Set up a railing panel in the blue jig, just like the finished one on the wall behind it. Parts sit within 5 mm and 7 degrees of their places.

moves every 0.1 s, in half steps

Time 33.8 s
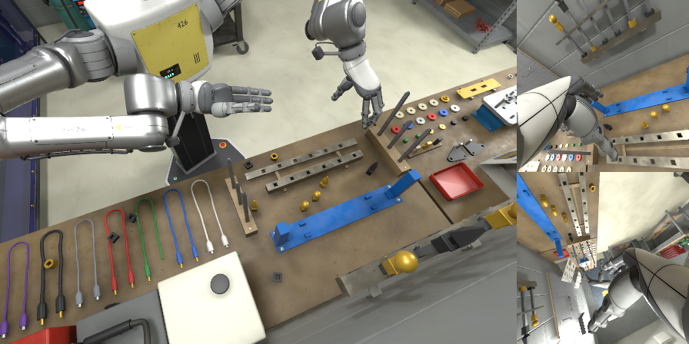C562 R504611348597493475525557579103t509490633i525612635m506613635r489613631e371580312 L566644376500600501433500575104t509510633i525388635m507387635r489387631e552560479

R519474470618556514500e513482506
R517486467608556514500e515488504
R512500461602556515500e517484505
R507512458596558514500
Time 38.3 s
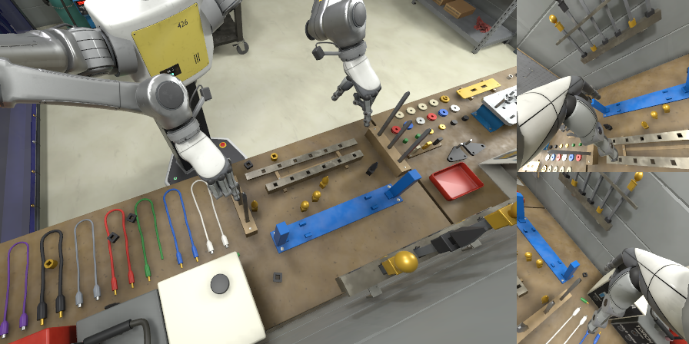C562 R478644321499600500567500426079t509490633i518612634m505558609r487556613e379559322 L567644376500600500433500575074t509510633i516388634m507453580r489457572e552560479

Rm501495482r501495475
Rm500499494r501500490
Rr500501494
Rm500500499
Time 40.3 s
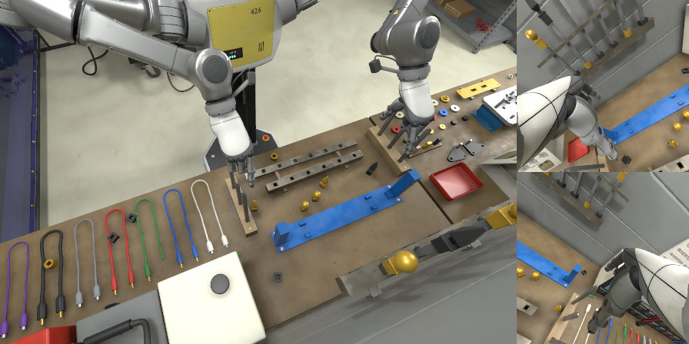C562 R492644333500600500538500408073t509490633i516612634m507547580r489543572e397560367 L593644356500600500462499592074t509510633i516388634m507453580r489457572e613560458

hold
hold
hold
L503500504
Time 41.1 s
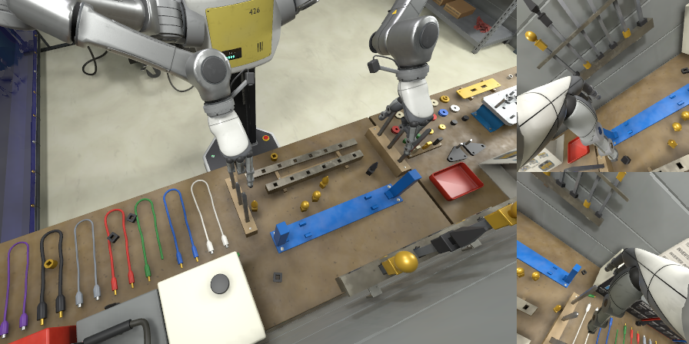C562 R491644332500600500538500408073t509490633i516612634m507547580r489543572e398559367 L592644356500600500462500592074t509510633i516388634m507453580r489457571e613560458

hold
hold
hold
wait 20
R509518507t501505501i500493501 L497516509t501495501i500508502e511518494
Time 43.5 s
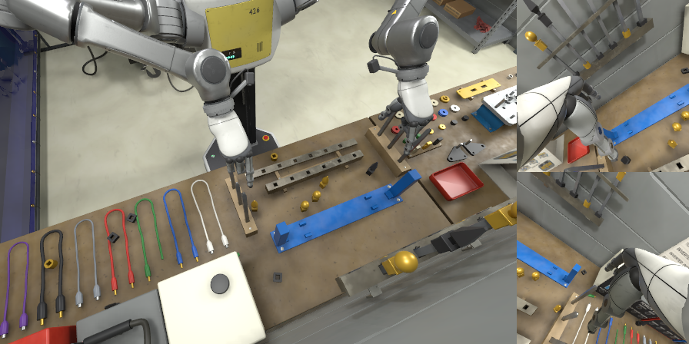C562 R491644332500600500538500408073t509490633i516612634m507547580r489543572e398559367 L592644356500600500462500592074t509510633i516388634m507453580r489457571e613560458

R520538513t501508501i500490501 L495538517502500498500t501492501i500511502e525540494
R533560517t502511501i500488501 L496560525503500495500t502489501i500513501e535558492
R544574521t502511500i500490500 L495576531503500491500t502490500i500511500
R549584524t502509500i500489500 L496586537502500489500t501491500i500509500
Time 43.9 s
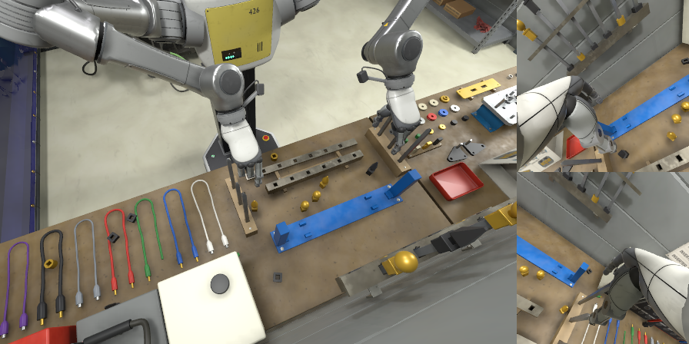C562 R498656335499600500538501408055t511502634i516598636m507547580r489543572e408564360 L592656360504600502462500592055t511498634i516403636m507453580r489457571e619571457

R548590528t502509500i500489500e581554450 L493590540504502489500t501491500i500509500e523556478
R545590535t502509500i500489500e583558453 L491592540504500489500t502490500i500510500e524566476
R543590537t502510500i500494500e580566458 L491592540504500487500t502490500i500509500
R542590541t502509500i500495500e581572464 L493594542504500489500t501491500i500503500
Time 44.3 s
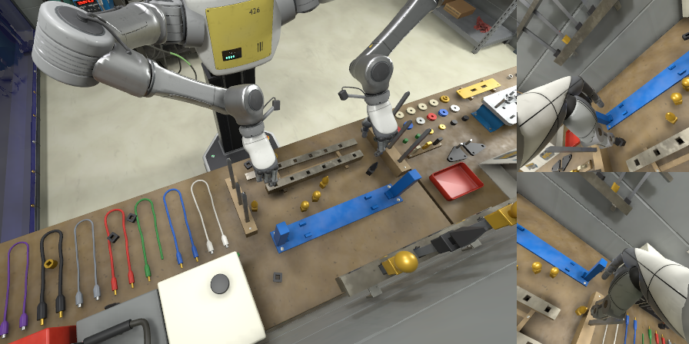C562 R509676342499600500538501408037t512513634i516585636m507547580r489543572e425576349 L591676369513599505462500592037t512487634i516415636m507453580r489457571e623583452

R538588544500502498500t500502500i500496500e580576470 L493592540505500491500t500498500i500504500
R536588546t500514498i501482497m500500498r500501498e577580475 L491592540505500491500t500499500
R534590547t500498500i500498500m500500501r500501500e576584481 L490592538503502493500t500499500e514584477
R533584541t500500501m500500501r500500501e569582488 L490584536501502496500t500497500e514588487
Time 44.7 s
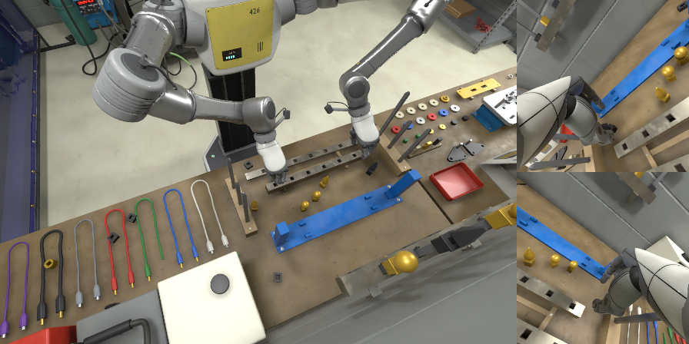C562 R517696352500600500537501407021t514523634i517574634m507547579r489544570e443593344 L590697377520598508462500593032t513483634i516418636m507453580r489457571e626598446

R533578537t499497500m500500501r500499501e564578495 L492578534501500496500t500499499i500502499
R528566532t500501500 L491564528t500498500i500500499
R521554525 L492552522502500498500
R513538516 L493536516i500499500
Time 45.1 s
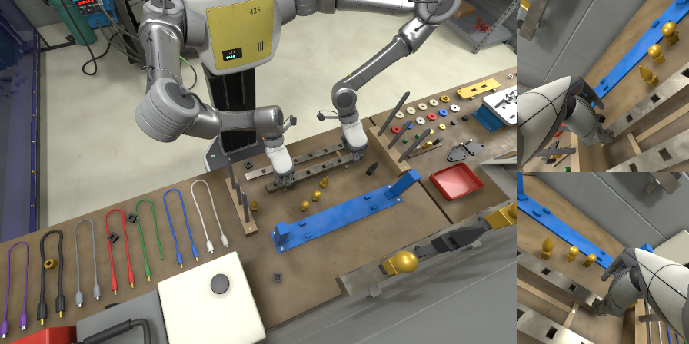C562 R524711358500600500537501407028t514520634i517581636m507547580r489543571e455608343 L589712383522597509462500593029t513481634i516419635m507453580r489457571e627610444

R510524508 L494524511
R503512506 L495512507
R501504504 L499504504
hold
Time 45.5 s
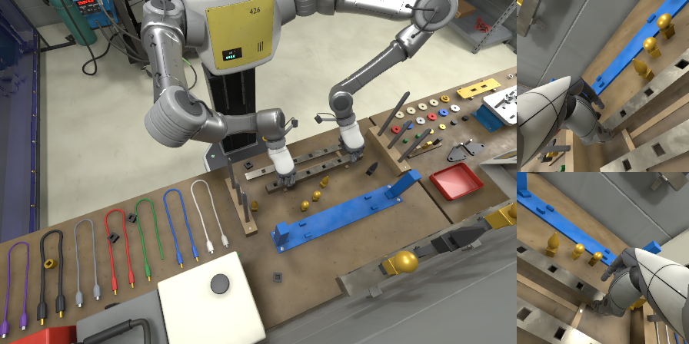C562 R526715359500600500537500407028t514520634i517581636m507547580r489543571e457612343 L588716385522597509462500593029t513480634i516419635m507453580r489457571e627614443

hold
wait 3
R496498499 L496496499
hold
R496500501
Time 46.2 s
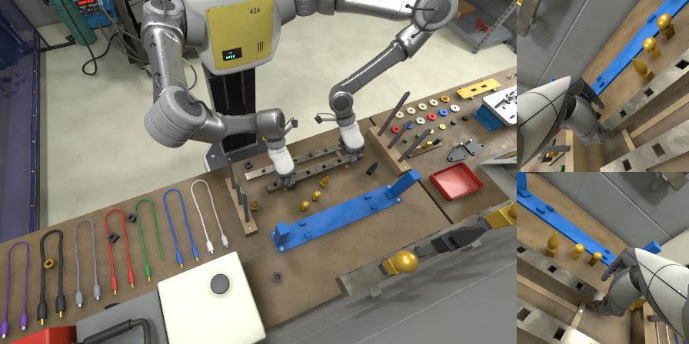C562 R526715359500600500537500407028t514520634i517581636m507547580r489543571e456612343 L588716384522597509462500593029t513480634i516419635m507453580r489457571e627614443

hold
hold
R496508503e504506501 L500510502
R494520503e506514501 L501520504e503526504
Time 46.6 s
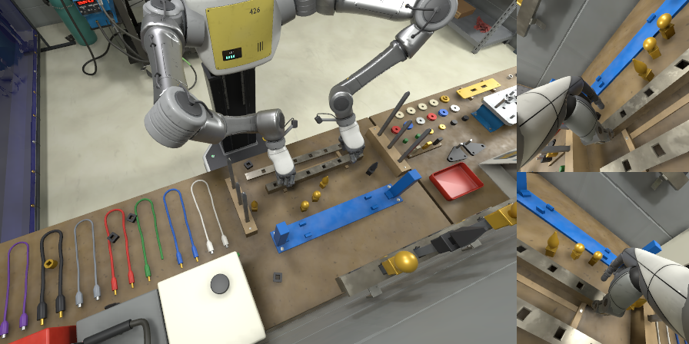C562 R525716359500600500537500407028t514520634i517581636m507547580r489543571e457612343 L588717384522597509462500593029t513480634i516419635m507453580r489457571e627614443

R496526503 L503526504
R496528503 L505526503e505534507
R496526501 L503524504e503530504
R498520500t500502500i499498500 L503518504t500498500e500518500
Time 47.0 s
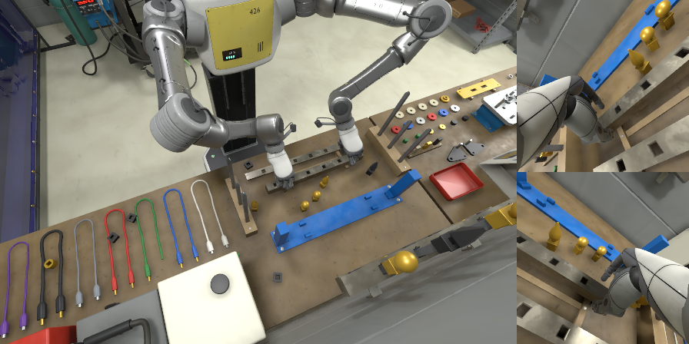C562 R525722359500600500537500407028t514520634i517581636m507547580r489543571e458617343 L589723385522597509462500593029t513480634i516419635m507453580r489457571e628621444

R496514503t501506500i500495500 L501514504t501494500i500504500e499512496
R496510503t502509500i500491500 L500510502t501491500i500508500
R498506500t502510500i500489500 Lt502490500i500510500
Rt501505500i500494500 Lt501490500i500511500
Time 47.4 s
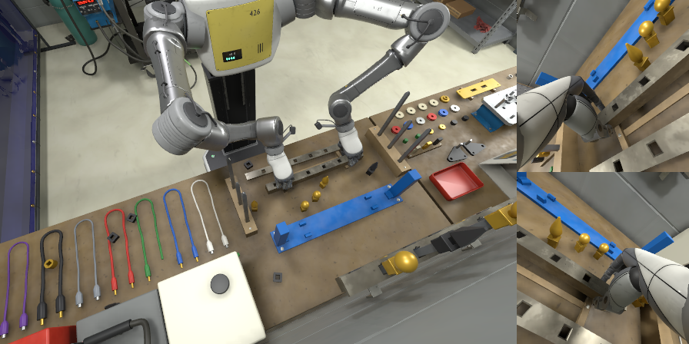C562 R525725360500600500537500407018t515527634i516575636m507547580r489543571e458620344 L590725385522597509462500593019t515474634i516424635m507453580r489457571e628622444

Rt500506498i501492497m500500499r500501499 L498500502t500497499i500502500
Rt501517494i503481493m500500497r500500497 Lt501487496i502510497m500500498r500499498
Rt503529489i505470488m500500496r500500497 Lt502475491i504522491m500500496r500500497
Rt503530488i505471488r500500497 Lt503469488i505529488r500500497
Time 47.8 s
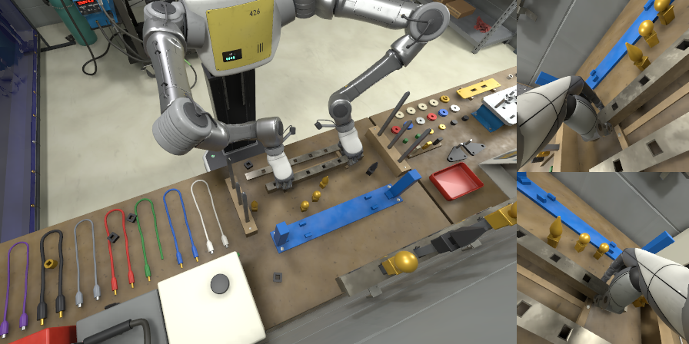C562 R525725360500600500537500407012t515530633i517571635m507547578r489543570e458620344 L590725385522597509462500593013t515470634i517429635m507453579r489456570e628623445

Rt503531488i505470488m500500497r500500497 Lt503470488m500500497r500500497
R498498502t503530489m500500497r500500497 Lt503468488i503530488m500500497r500500497
Rt503530489m500500497r500500497 Lt503469488m500500497r500500497
Rt503531488m500500497r500501497 Lt503469488i497531487m500500497r500499497
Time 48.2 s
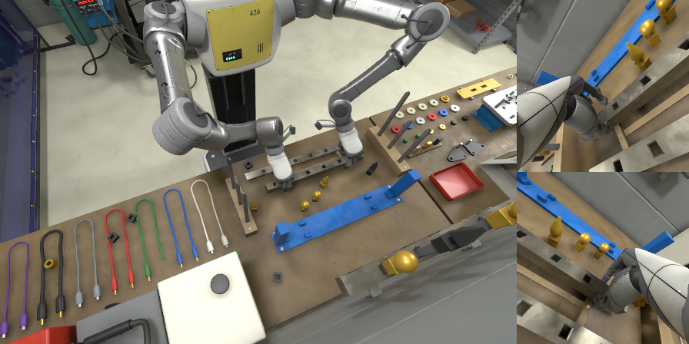C562 R525725360500600500538500407012t515531634i516570634m507547574r489543565e458620344 L590725385522597509461500592012t515469634i532430635m507453574r489457566e628623445

R498496500t503531488m500500497r500501497 L496496501t505468488i490531486m500500497r500499497
R498478500t503531488m500500497r500501497 L496478503
R498456500t503531488m500500497 L498456502m500500497r500499497
R498430500t503531488m500501497r500501498e490444500 L498430500t507467487i506528488m500500497
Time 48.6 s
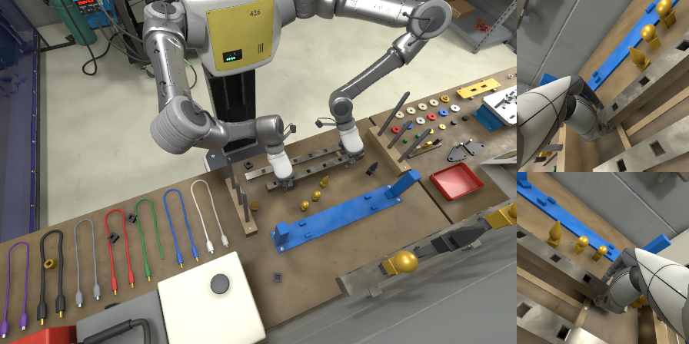C562 R525721359500600500538500407012t515531634i516570635m507547570r489545562e457617343 L590721385522597509462500593012t515470634i516430635m507453571r489455563e629620446

R497412494t503531488e489424504 L497410496
R504408479t503531488m500501499r500502499e485420507 L503408479i501530487m500499498r500499499
R515416459t503531488e481428507 L512418461t507468487i489532485
R524436439t503531488e487448508 L520438442t509467487i489533484r500499499
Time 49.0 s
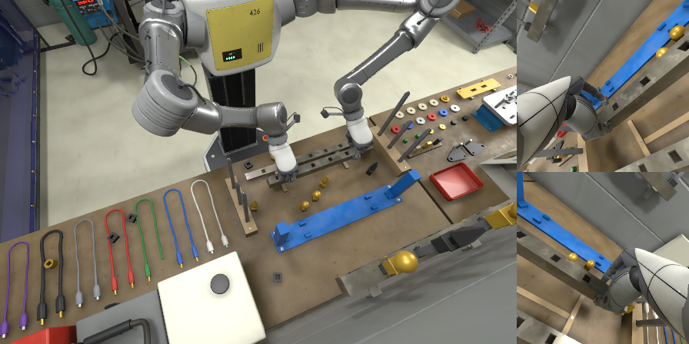C562 R527703355500600501538501407012t515531634i517570635m507548568r489547560e453601344 L592703381522597509462500592012t515469634i527429635m507452568r489454561e629607449

R530458428t503531488e491468506 L530458428t509468487i495533485
R535486419t504531488e498496500 L535484419t510467487i501530488
R536508415t504531488e510518498 L536506417t510467486i503529488
R534530417t504531488e520538497 L534528417t510467487
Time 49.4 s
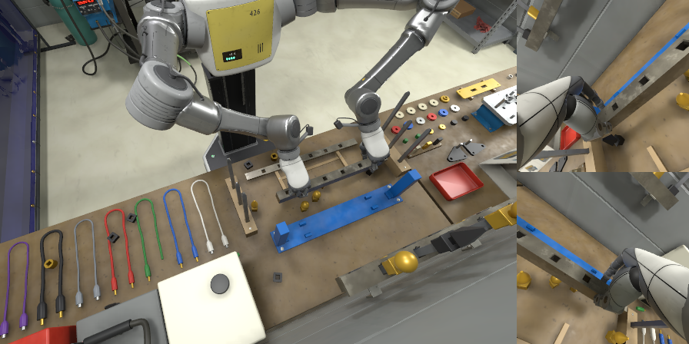C562 R535700337499600501538501407012t515531634i517570635m507548568r489547560e453598345 L599700363522597510463499593013t515469634i518429635m507452567r489454560e626603443

R531546420t504531488e524552496 L531544422t510467486
R525554431t504531488e522558496 L527552432t510467487i505528489
R521552444t504531488e522558498 L523552443t510467487
R515546455t504531488e522556500 L516546455t510467487
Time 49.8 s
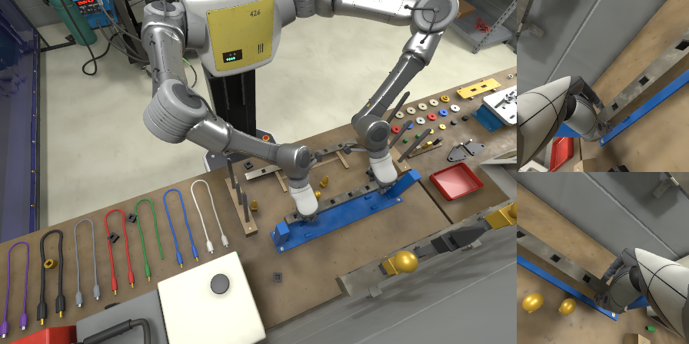C562 R541712321499600501538501407012t515531634i517570635m507548568r489547560e458609344 L606712347522597510463499593013t515469634i517429635m507452567r489454560e621611432

R510540466t504531488e516548501 L512540465t510467487
R506532477t504531488e519542503 L508530478t510467487
R504520485t504531488e511530502 L504520487t510467486i504529488
R501508494t504531488e511520502 L501508494t510467486
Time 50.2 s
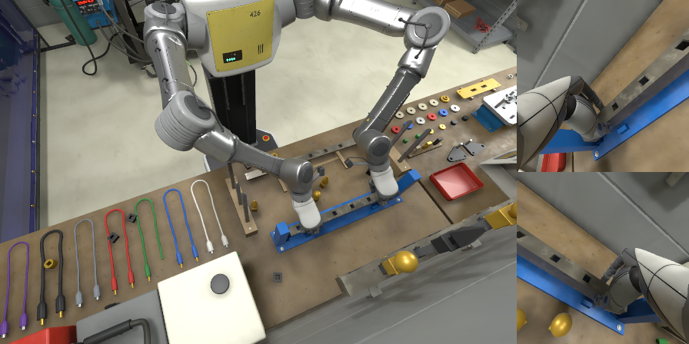C562 R544719315500600501538501407012t515531634i517570635m507548568r489547560e460616344 L608719341522597509463499593013t515469634i517429635m507452567r489454560e619618427

Rt504531488e504508501 Lt510467487
R496496503t504531488 Lt510467487
Rt504531488 Lt510467487
Rt504531488 Lt510467487
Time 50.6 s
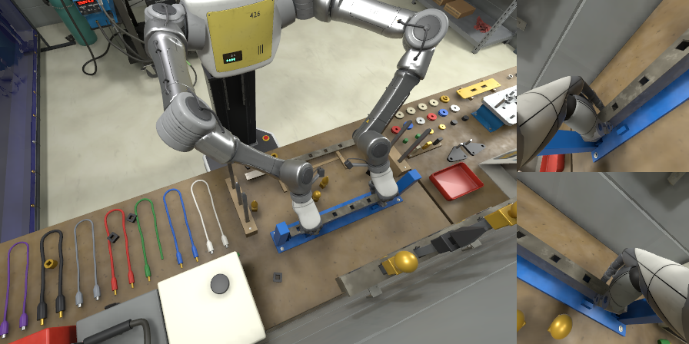C562 R544720315500600500538500407012t515531634i517570635m507548568r489547560e461616344 L608720341522597509463500593013t515469634i517429635m507452567r489454560e619619427

Rt504531488 Lt510467487
Rt504531487 L498496502500498498500t510467487
R496502501t504531487 L496500503t510467487
R494508501498498498500t504531488 L494506503498498498500t510467487
R494514501t504531488 L496512503t510467486
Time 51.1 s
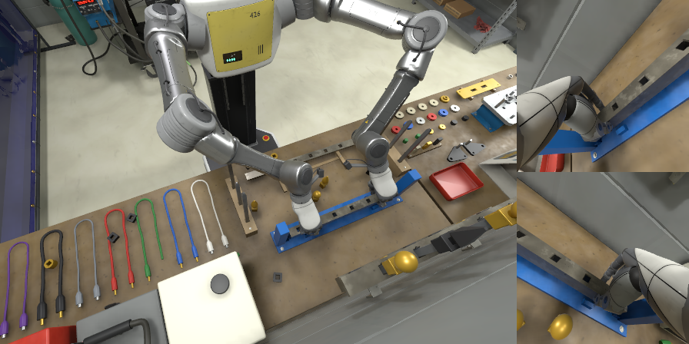C562 R544721315500600500538500407012t515531633i517571635m507548568r489547560e460618344 L608720341523597509462500593013t515469634i517429635m507452567r489454560e619620427

R496516501t504531488 L496514503t510467486
R498516500t504531488 L498514502t510467487e491514485
R496512501t504531488 L498512502t510467487
R496508503t504531487 L498508500t510468487
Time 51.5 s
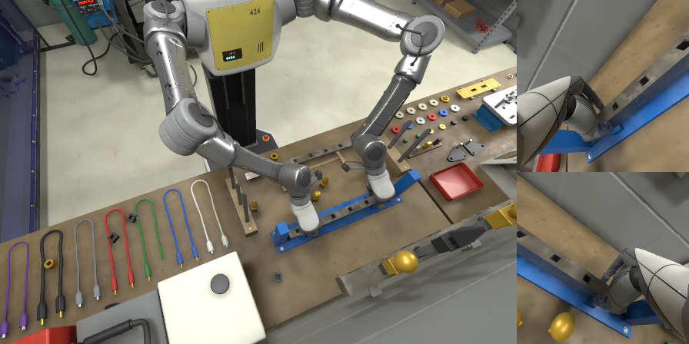C562 R544725315500600500538500408012t515531633i517570635m507548568r489547560e461621344 L608725341523597508462501592013t515469634i517429635m507452567r489454560e618622426

R496508503t504531487 L498508502t510468487
R498502500t504531487 Lt510467487
Rt504531488 L498502502t510468487
Rt504531488 Lt510468487
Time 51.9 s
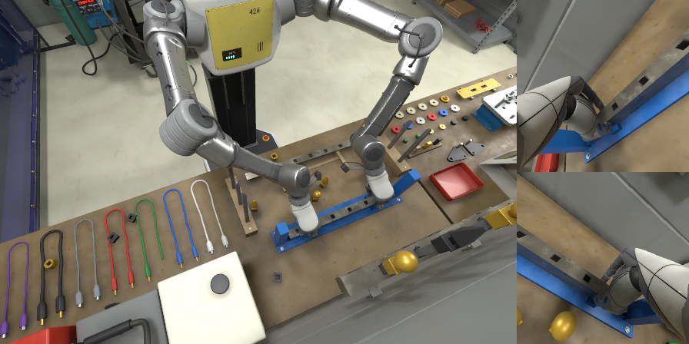C562 R544726315501600499538499408012t515531633i517570635m507548568r489547560e461622345 L608726341523597508462501592012t515469634i517429635m507452567r489454560e618623426

Rt504531488 Lt510468487
R498496500t504531488 L498496500t510468487
Rt504531488 Lt510468487
Rt504531488 Lt510467487
Rt504532488 Lt510467487
Rt504532488 Lt510467487
Rt504532488 Lt510468487
Rt504532488 Lt510467487
Rt504532488 Lt510467487
Rt504530489i504473489 Lt510469488i504528489
Rt502515496i502486496 Lt505485496i501514496
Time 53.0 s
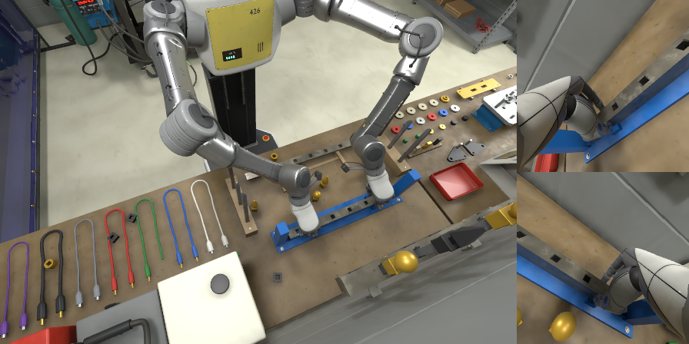C562 R544726315501600500538499408012t515530633i516570635m507548568r489547560e461622344 L608726341523597508462501592013t515469634i517429635m507452567r489454560e618623426

Rt500499500i501500500 Lt500501500i500501500
Ri501501500 Li500499500
R496498503i500501500
Rt500500499 Lt500500499i500499500
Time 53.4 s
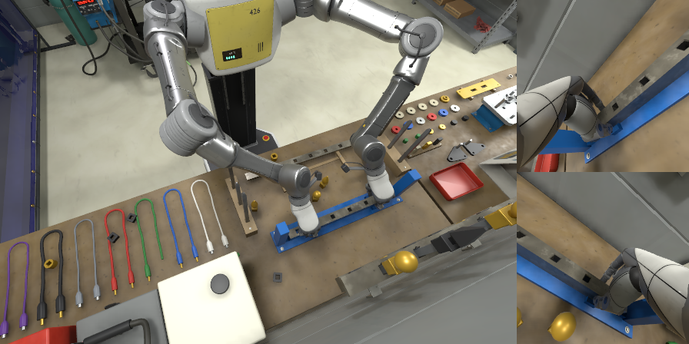C562 R544726315501600499538499408016t515528634i517572635m507548568r489547560e461622344 L608725341523597508462501592016t515471634i517427635m507452567r489454560e618623426

Rt500499500i500501500 Li500499500
Rt499495500i500505500m500500501r500499501 Lt499505500i500495500m500500501r500501501
Rt499494500i500507500m500499506r500498505 Lt499508500i500493500m500501506r500502505
Rt499496500m500498508r500497507 Lt499506500m500500507r500501506
Ri500502500m500498508r500498507 Lt500502500i500498500m500500506r500501506
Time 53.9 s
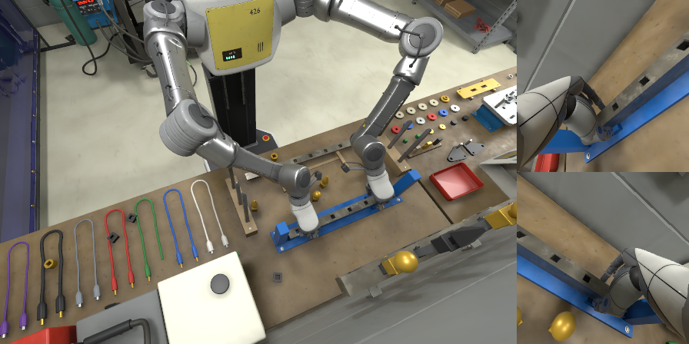C562 R544726315501600499538499408024t514523633i517579635m507547573r489545565e461622344 L608725341523597508462501592026t514478634i517421635m507453572r489455564e618623426

Rm500500506r500499506 Li499501500m499500506r500501506
Rm500501504 Lm499501505r500501505
R498488500 L494488501m500501504
R496470501r500500501 L490470500m500500502
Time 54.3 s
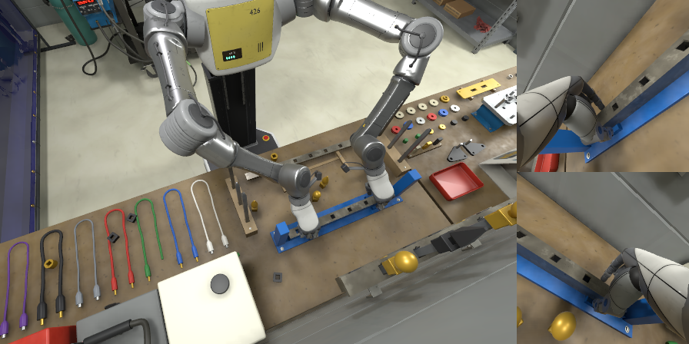C562 R544725315501600500538499408024t514523633i517579635m507547579r489544571e461621344 L608725341523597508462501592025t514478634i516421635m507453579r489456571e618623426

R494444501m500500501 L488446502
R489420498500502500500t500498500i500501500e490436500 L485424507m500500501e503448504
R481404493500502502500e484422501 L487408518500500502500m500500501e509434519
R470400489500502502500e474420502 L492404536501500504500e516432536
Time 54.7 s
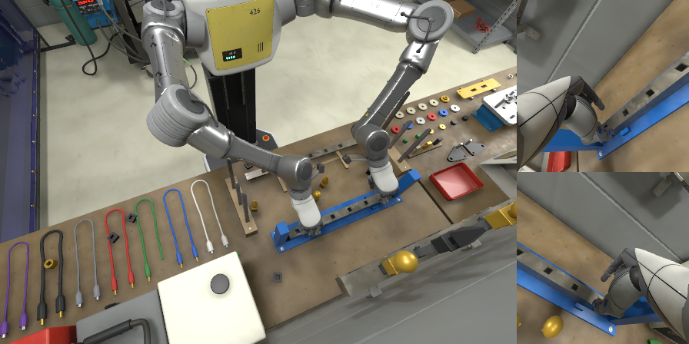C562 R542709314500600499538499407026t514521633i517580635m507547580r489543571e457608344 L606710342522597508462502592025t514478634i516421635m507453580r489456571e620612429

R461400484498504502500e468422503 L498406549499500506500e522436555
R454402480499506504500e465424506 L504410558499500506500e521440565
R447406477501506506500e459428509 L505412564497500509500e523444577
R441412476501506506500e455432512 L505416566496500513500e521448586
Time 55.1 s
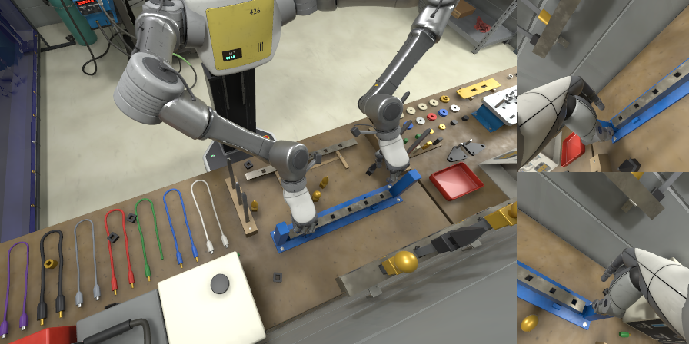C562 R532689309498600498534499406026t514521633i517580635m507547580r489543571e448591345 L606690354518598505462502592025t514478634i516421635m507453580r489456571e626598445

R433418475499506506500e452436514 L501416567496500515500
R427422474499506506500e448442515 L497416567496500515500
R421428475499506506500e446450515 L493416566496500515500
R414436474497508507500e442456518 L493414566498500513500
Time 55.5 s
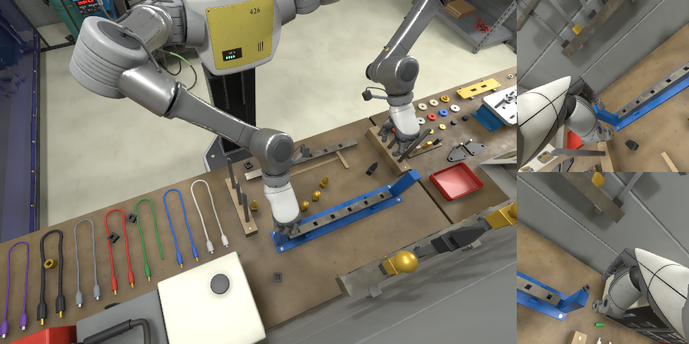C562 R517672304494600498530499405026t514521633i517580635m507547580r489543571e435578349 L606673368507600501462502592025t514478634i516421635m507453580r489456571e629589467

R410446475497508507500e442464518 L492418562500500510500
R406452476499508508500 L492424558499500508500
R401462479499510508500 L492434550
R397476481499510508500e425500511 L495446541500500502500
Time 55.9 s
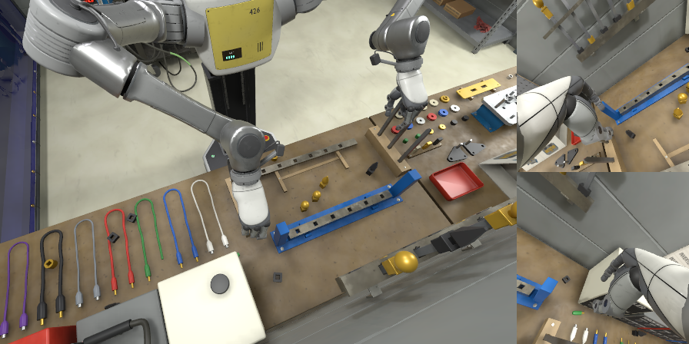C562 R497662299489599497524499403026t514521633i517580635m507547580r489543571e419571353 L605656381501600499462501592025t514478634i516421635m507453580r489456571e628584485

R394488484499508508500e420514508 L495458531500500502500
R392498486499508508500e425512513 L496470523
R395508490499508506500e425524511 L496482515502500502500
R395516492499508506500e423534511
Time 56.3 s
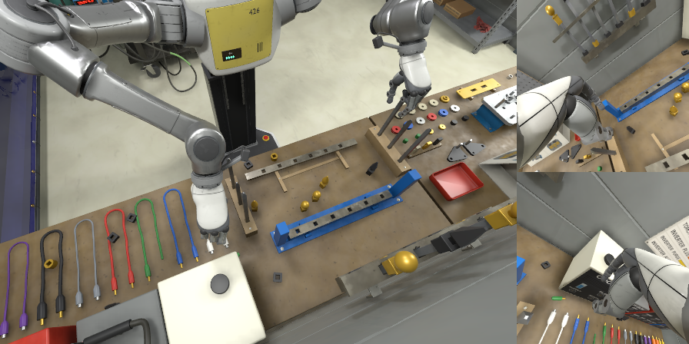C562 R474661296484599496518499402026t514521633i517580635m507547580r489543571e401574356 L604650386500600499462501592025t514478634i516421635m507453580r489456571e627584493

R395524494499508506500
R398530495499508506500e434536516 L498498500
R400534497499508506500e434540516
R398536497499508506500
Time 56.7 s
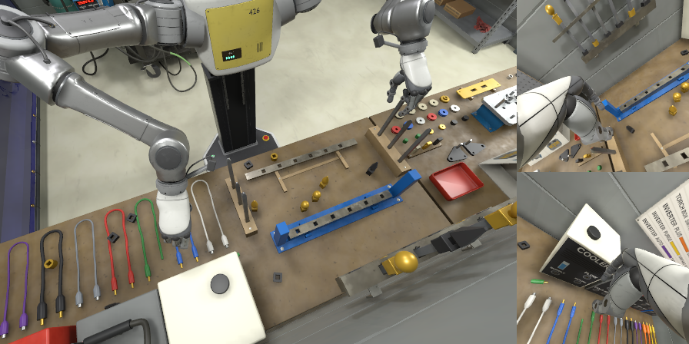C562 R451667294480598497512499401026t514521633i517580635m507547580r489543571e384582360 L604650386500600500462500592025t514478634i516421635m507453580r489456571e627584493

R400538499501508506500
R403542501501506506500
R404542498499506506500e451538523
R404542496499508506500
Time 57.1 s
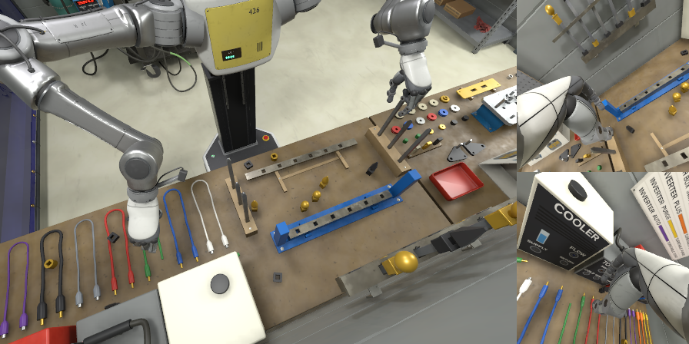C562 R430676294475597498507500400026t514521633i517580635m507547580r489543571e372589366 L604650386500600500462500592025t514478634i516421635m507453580r489456571e627583492

R402544497499506506500 L498498502
R404544498499506504500
R404546498499506504500
R406546496499506504500
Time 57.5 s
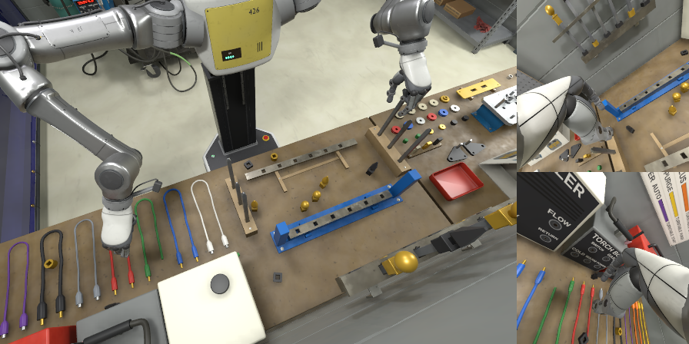C562 R408686293472596499502500400026t514521633i517580635m507547580r489543571e363594372 L604649386500600500462500592025t514478634i516421635m507453580r489456571e627583492

R406544494499506504500
R406544494501506504500
R404544496501506504500
R406544494499506504500
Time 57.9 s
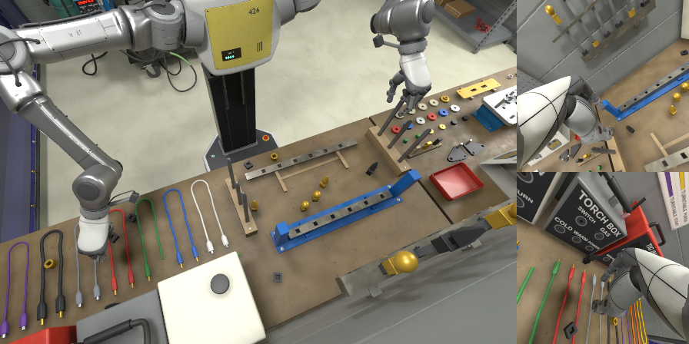C562 R387697292468595501498501400026t514521633i517580635m507547580r489543571e359598376 L604650386500600500462500592025t514478634i516421635m507453580r489456571e627583492

R405542492499506506500
R405542492499506506500e489530504
R405542492499506504500e490528504
R403542490499506504500e497526496
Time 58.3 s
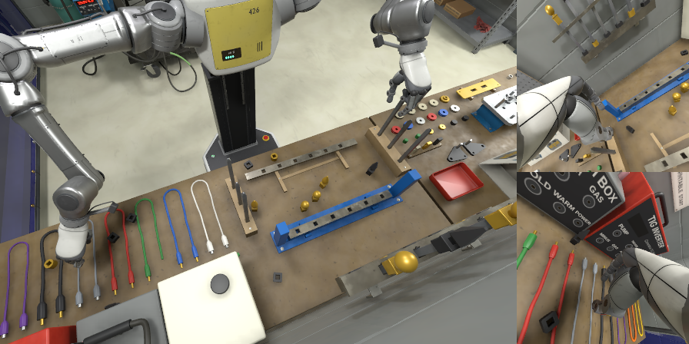C562 R369706290465594503493501400026t514521633i517580635m507547580r489543571e356604378 L604650386500600500462500592025t514478634i516421635m507453580r489456571e627584492

R405538490499506504500e502526489
R405538490499506504500e502530489
R409536487499504504500e506532487
R415534488499504504500e511534480
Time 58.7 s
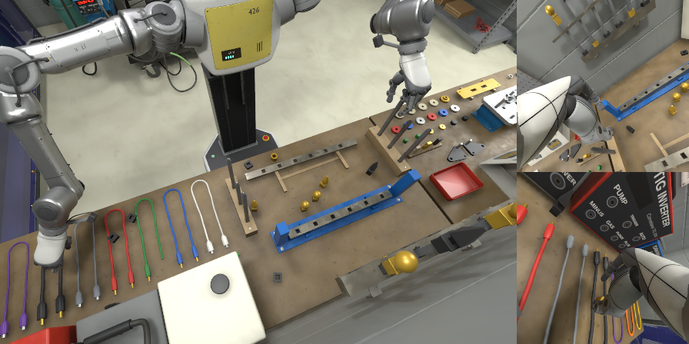C562 R345716287462592505489501401026t514521633i517580635m507547580r489543571e357610376 L604650386500600500462500592025t514478634i516421635m507453580r489456571e627584492

R427528488499504504500e509534484
R439522490499504504500e508534486
R454516494e506530489
R469508497498502502500e505520493
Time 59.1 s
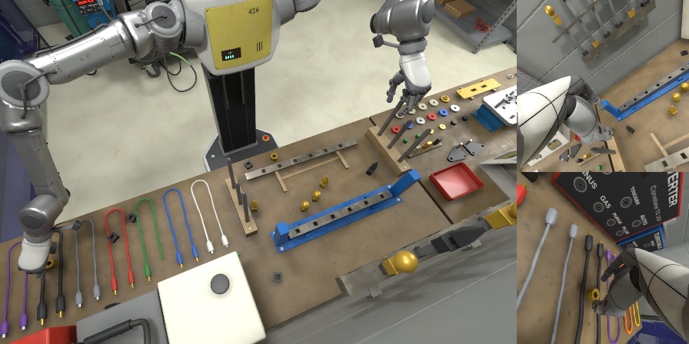C562 R332721285460592506486501401026t514521633i517580635m507547580r489543571e358616373 L604649386500600500462500592025t514478634i516421635m507453580r489456571e627583492

R484504499e505512495
R494500499
R498498502
hold
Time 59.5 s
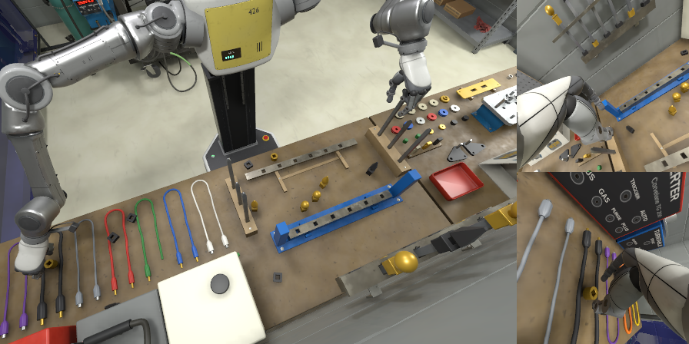C562 R328723284460591506486500401026t514521633i517580635m507547580r489543571e358617373 L604650386500600500462500592025t514478634i516421635m507453580r489456571e627583492

hold
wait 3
R505496503 L505500505
hold
hold
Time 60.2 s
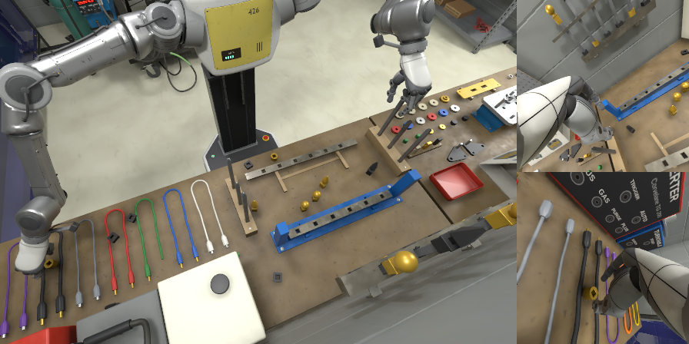C562 R328723284460591506486500401026t514521633i517580635m507547580r489543571e358617373 L604650386500600500462500592025t514478634i516421635m507453580r489456571e627584493

hold
R499508504
R495518505
R492524503
